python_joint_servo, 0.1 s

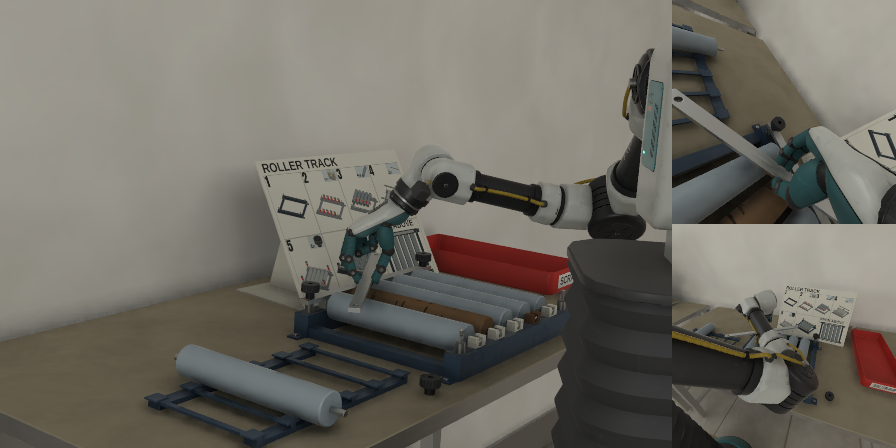R joints -2 48 110 40 -66 15, 447 -417 103, 0 0 -100, 100 1 0, 14, tips 15 33 124, 23 62 125, 5 61 125, -10 43 56, -22 42 51. Torso joints 430. Base. Camera 327 1306 532, 10 -98 -19, -99 -11 5
arm.servo_j([-0.031, 0.836, 1.922, 0.694, -1.148, 0.267])
arm.gripper.move(0.014)
arm.move_thumb(0.015, 0.033, 0.124)
arm.move_index(0.023, 0.062, 0.125)
arm.move_middle(0.005, 0.061, 0.125)
arm.move_ring(-0.010, 0.043, 0.056)
arm.move_little(-0.022, 0.042, 0.051)
torso.move(0.430)
base.move(0.000, 0.000, 0.000)

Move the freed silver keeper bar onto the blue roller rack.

arm.servo_j([-0.038, 0.872, 1.950, 0.733, -1.140, 0.275])
arm.gripper.move(0.000)
arm.move_thumb(0.019, 0.064, 0.109)
arm.move_index(0.021, 0.046, 0.119)
arm.move_middle(0.005, 0.046, 0.117)
arm.move_little(-0.021, 0.042, 0.051)
